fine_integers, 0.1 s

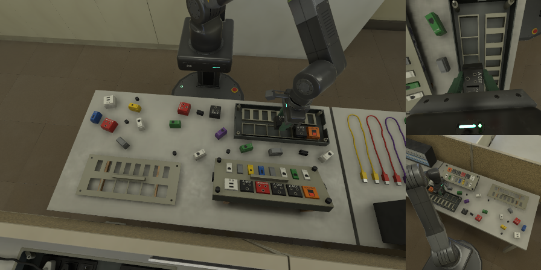R 480 318 806, 0 -1 -100, -100 -3 0, 44. Base. Camera 843 76 1430, -41 -6 -91, -10 99 -2
47958,31770,80619,22534,-21779,34,4373,0,0,0

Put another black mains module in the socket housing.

48520,35120,79843,22295,-22185,24,3235,2,-11,1
